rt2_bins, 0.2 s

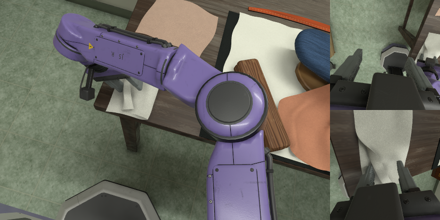R 475 31 33, 8 -45 -89, 16 -88 45, 50. L 556 276 243, 0 0 -100, 0 -100 0, 94. Camera 198 -89 646, 36 1 -93, 27 -96 9

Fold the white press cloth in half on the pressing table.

0 132 131 127 141 130 123 119 128 128 128 128 128 128 0
